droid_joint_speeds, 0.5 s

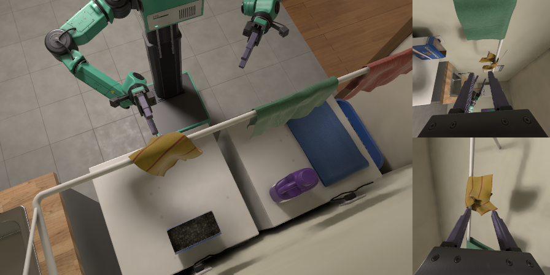R joints 75 73 -87 109 -56 -51 42, 597 -249 1430, 88 0 47, 47 0 -88, 49. L joints 42 67 -25 137 63 -29 -64, 513 82 1445, 68 -73 0, 0 0 100, 32. Torso joints 937. Camera 948 -281 2245, -29 18 -94, 40 92 6

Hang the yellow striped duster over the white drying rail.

[-0.01, 0.06, 0.00, 0.09, 0.07, 0.01, -0.05, 0.33, 0.25, 0.35, -0.40, 0.04, -0.25, 0.31, 0.38, 0.37, 0.000]
